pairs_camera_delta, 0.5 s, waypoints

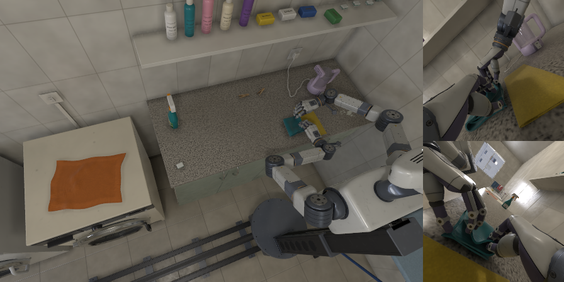R 545 -157 1417, -50 49 72, -81 5 -59, 1, tips 16 37 126, 22 53 127, 4 51 126, -13 47 122, -28 48 110. L 582 -73 1390, -24 -15 96, 19 96 19, 29, tips 25 -38 125, 21 -77 125, 4 -86 126, -12 -86 122, -27 -88 109. Base. Camera 1196, 10 -42 -90

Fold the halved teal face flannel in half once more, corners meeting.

R: position x=+0 y=+0 z=+0 grip=-1 thumb thumb_x=+4 thumb_y=+39 thumb_z=-19 index index_x=-3 index_y=-22 index_z=-10 middle middle_x=+1 middle_y=-10 middle_z=-5 ring ring_x=+0 ring_y=+0 ring_z=+0 little little_x=+0 little_y=+1 little_z=+0 | L: position x=-3 y=+15 z=-11 rotation rx=+0.1 ry=+0.7 rz=+0.2 grip=-1 thumb thumb_x=+0 thumb_y=-1 thumb_z=+0 index index_x=+0 index_y=+0 index_z=+1 middle middle_x=+0 middle_y=+0 middle_z=-1 ring ring_x=+0 ring_y=+0 ring_z=+0 little little_x=+0 little_y=+0 little_z=+0
